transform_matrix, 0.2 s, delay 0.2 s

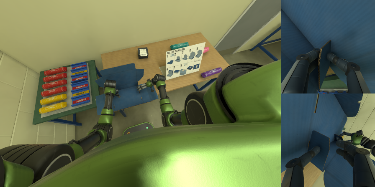R 493 -133 68, 7 88 -47, -39 46 80, 41, tips 0 -30 145, 12 28 146, -12 28 146. L 524 105 33, 33 -17 -93, -62 70 -35, 0, tips 0 4 141, 12 -9 145, -12 -9 145. Base. Camera 88 -19 893, 39 -12 -91, -30 -95 0
right matrix: -0.918 -0.390 0.074 0.493 -0.126 0.462 0.878 -0.133 -0.377 0.797 -0.473 0.068; gripper: 0.041; thumb: 0.000 -0.030 0.145; index: 0.012 0.028 0.146; middle: -0.012 0.028 0.146
left matrix: -0.708 -0.624 0.332 0.524 -0.695 0.699 -0.170 0.105 -0.126 -0.351 -0.928 0.033; gripper: 0.000; thumb: 0.000 0.004 0.141; index: 0.012 -0.009 0.145; middle: -0.012 -0.009 0.145
base: 0.000 0.000 0.000

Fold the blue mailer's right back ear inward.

right matrix: -0.918 -0.390 0.073 0.493 -0.124 0.458 0.880 -0.128 -0.376 0.799 -0.468 0.067; gripper: 0.039; thumb: 0.000 -0.027 0.145
left matrix: -0.709 -0.625 0.327 0.524 -0.695 0.697 -0.174 0.105 -0.119 -0.351 -0.929 0.029; thumb: 0.000 -0.003 0.139; index: 0.012 0.012 0.132; middle: -0.012 0.006 0.137
